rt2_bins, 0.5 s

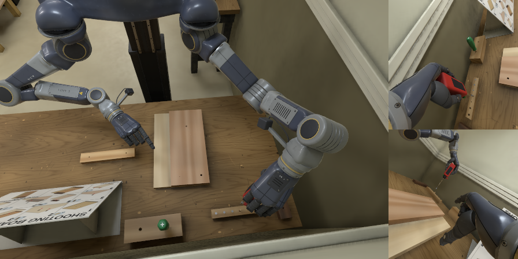R 362 -18 121, 49 42 -77, 58 50 64, 71, tips 16 -12 123, 15 105 124, 6 43 74, -10 40 66, -21 39 59. L 605 298 260, 0 -1 -100, -67 74 -1, 35, tips 15 -20 124, 20 -70 125, 4 -71 125, -12 -69 121, -27 -85 110. Base. Camera 683 111 819, -45 8 -89, 12 99 2

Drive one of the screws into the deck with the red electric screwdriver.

0 128 128 128 128 128 128 66 128 128 128 128 128 128 128 128 128 128 128 128 128 128 128 46 93 129 129 129 83 200 128 128 128 128 128 128 128 128 128 128 128 128 128 128 128 128 128 128
